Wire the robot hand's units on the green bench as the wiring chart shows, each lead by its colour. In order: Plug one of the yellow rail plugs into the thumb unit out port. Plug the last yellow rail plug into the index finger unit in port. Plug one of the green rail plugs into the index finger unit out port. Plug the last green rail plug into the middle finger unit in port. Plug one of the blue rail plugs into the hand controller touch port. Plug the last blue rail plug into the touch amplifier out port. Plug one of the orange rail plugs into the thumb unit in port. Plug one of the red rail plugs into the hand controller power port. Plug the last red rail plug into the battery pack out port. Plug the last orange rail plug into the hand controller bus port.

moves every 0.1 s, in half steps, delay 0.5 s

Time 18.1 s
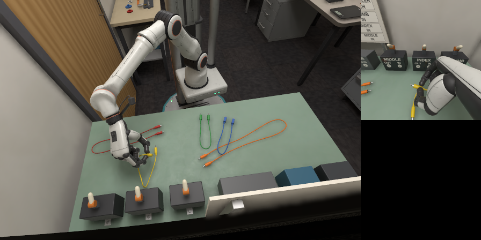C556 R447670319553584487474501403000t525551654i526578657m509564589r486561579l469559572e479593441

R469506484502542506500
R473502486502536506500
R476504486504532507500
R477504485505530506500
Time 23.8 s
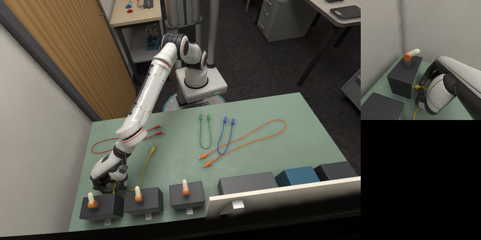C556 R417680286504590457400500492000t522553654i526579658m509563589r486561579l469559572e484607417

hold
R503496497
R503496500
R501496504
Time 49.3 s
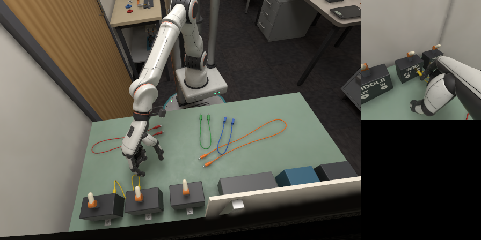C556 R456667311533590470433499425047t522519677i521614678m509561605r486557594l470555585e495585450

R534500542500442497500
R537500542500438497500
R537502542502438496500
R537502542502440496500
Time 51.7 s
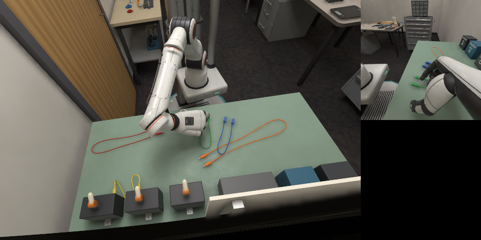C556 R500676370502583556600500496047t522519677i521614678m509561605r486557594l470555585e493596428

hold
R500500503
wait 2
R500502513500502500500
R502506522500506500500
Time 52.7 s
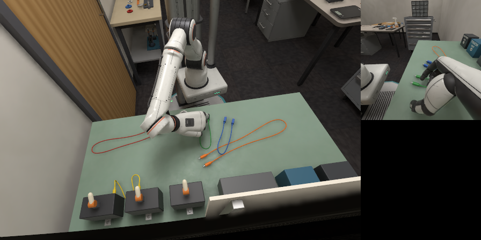C556 R501676372502582558600500495047t522519677i521614678m509561605r486557594l470555585e493596428

R491512502500496500500
R482504500499488498500
R477500498497484500500
R477500498498484501500
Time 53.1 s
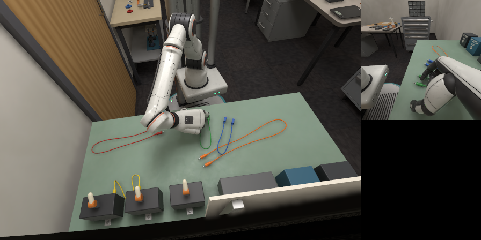C556 R501679376506582557599500489047t522519677i521614678m509561605r486557594l470555585e493593432

R480500498501484502500
R479500499501484502500
R477498498501486502500
R480498498501490502500t500502499i500499500
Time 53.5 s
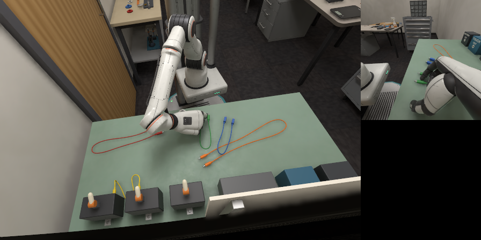C556 R498681376503582557600499496048t522519677i521614678m509561605r486557594l470555585e492595430

R490490500t501506492
R500482503500500500500t501511483
R510482500500504500500t501508484
R517488499t500502492
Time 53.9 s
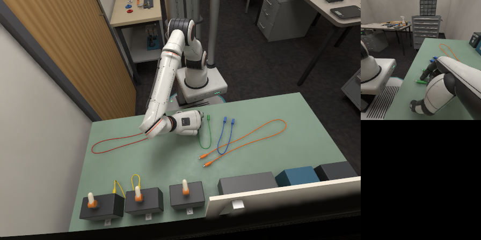C556 R493681375496582557600500507048t522519677i522614678m509561605r486557594l470555585e491597426

R522494498500504500500t501505493
R522496498500504500500t501510495
R522498498500504500500t501506495i500502500
R524498498500504500500t500508497i500493500m500500498r500500497l501501498
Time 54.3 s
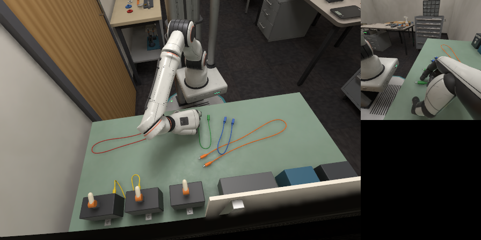C556 R492679375496582557600500508036t523530662i522613678m509561605r486557594l470555585e491597426

R523498499500506500500t500497500i500494491m500500501r499500500l501500500
R522498498t500502501i501489481r500500501
R522500498499504498500t500502501i502493481
R522500498499506498500i502492488
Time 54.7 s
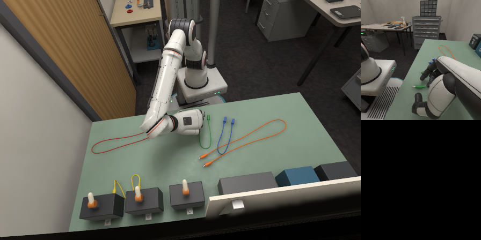C556 R497678374497582557600500505029t524537655i522614678m509561605r486557594l470555585e493597427

R522498498499506498500i501491496
R522498498499506498500i501491499
R522500498500506500500t501501500i501495500
R520500499498506501500t501503498i501497498m500500499r500500499l500500499
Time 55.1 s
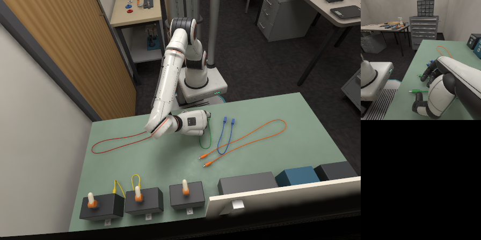C556 R502678373499582558600500502021t524539655i523601660m509561606r486557594l470555585e494596427

R520500499t501510496i501491496m500500496r500500496l500500497
R522500498499504498500t500501500i500499500m500501500r499500500l500501500
R523502497499506498500t500501500i500496500m500500499r500500499l500500499
R522502498t499495502i499504502m499500502r500500502l500500502
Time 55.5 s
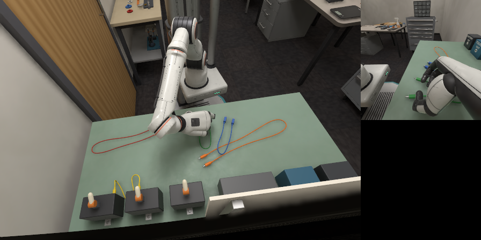C556 R507678372501582558600500497014t524541655i524592657m509561606r486557594l470555585e495596428

R521500501499504498500
R520504499
R517506499500504500500
R514510499
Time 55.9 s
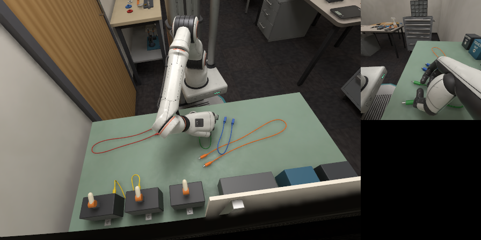C556 R511679371503582557600500494008t525546653i525588655m509562604r486557593l470556584e497595428

hold
hold
hold
R503504513
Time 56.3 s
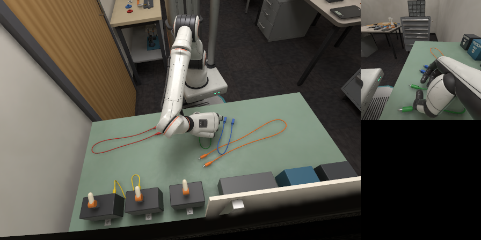C556 R516680371505582557600500492012t524543654i525590656m509561605r486557593l469555585e498595428

R506510523499502498500
R508514525
R504516520
R503518513498500501500
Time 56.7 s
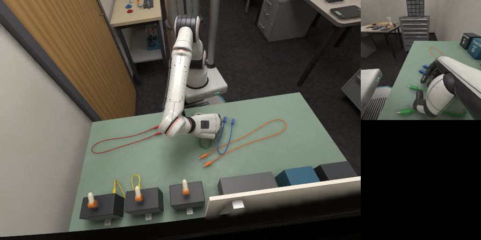C556 R517681370505582557600500491012t524543654i525590656m509561605r486557594l469555585e498595428

R501516507
R501510504
hold
hold
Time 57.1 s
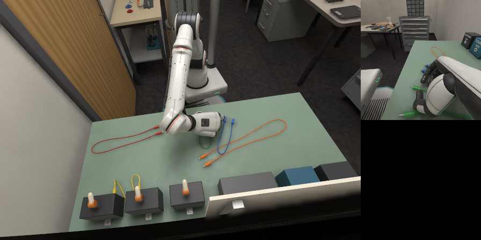C556 R518684375506582557600500490012t524543654i525590656m509561605r486557594l469555585e498593431

hold
hold
R498500501
hold
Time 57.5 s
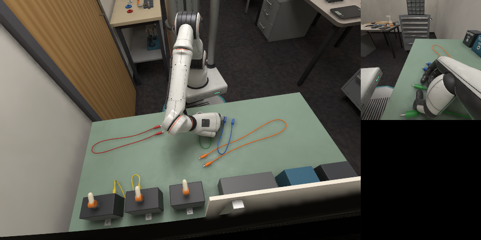C556 R519687376505582557600500490012t524543654i525590656m509561605r486557594l469555585e499593431

R500502500
Rt500507500i500496500
hold
R500498503i500495500
Ri500495500
Rm500501501
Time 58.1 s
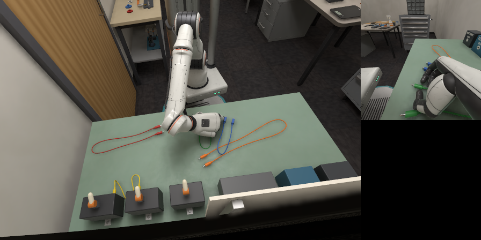C556 R518687376505582557600500490012t524543654i525590656m509561605r486557594l469555585e499593431

Rt500501500i500495500
Rt500502500i500495500
Rt500503500i501495500
Rt500503500i501494499
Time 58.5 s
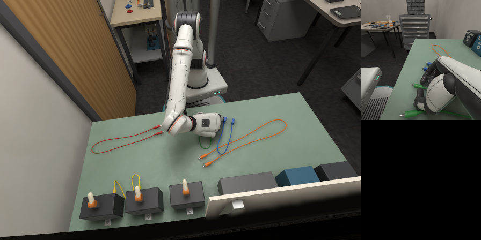C556 R518687376505582557600500490003t524550654i525586657m509561605r486557594l469555585e499593431

Rt500504500i500499499
Rt500499500i500499499
Rt501502498i501496498m500500498r500500499l501500499
R500500503t501503498i501494498m500499495r500500496l501501496
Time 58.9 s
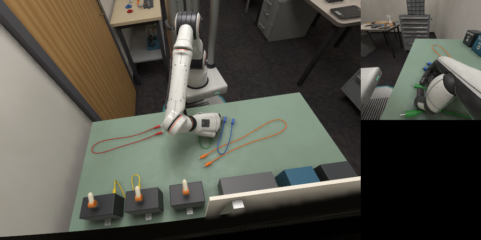C556 R518687376505582557600500490000t524551654i526581657m509562605r486557594l469555585e499593431

R500502503
Rm500500495r500500496l501500496
R500502500t500503499i500497499m500500495r500500496l500501497
Rt500504498i500496498r500500496l500501497
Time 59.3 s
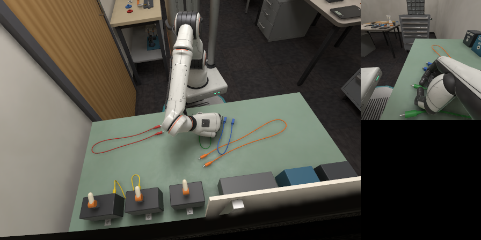C556 R518687376505582557600500490000t524552654i526580656m509562605r486557593l470555585e499593431

Rt500505498i500495498m500500496r500501496l501501497
R500500503t500506498m500500496r500501496l501501497
Ri501494497m500500496r500501496l500501497
Rt501508497i502493496m500501496r499501496l500501497
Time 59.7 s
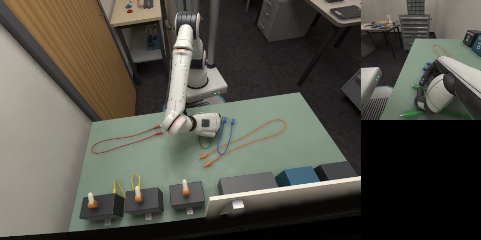C556 R519687376505582557600500490000t525552654i526579657m509562598r486557588l470556580e499593431

Rm500501497r499501497l500501497
Rm500502498r499502498l500501498
Ri501492496m500502498
Rr500502499
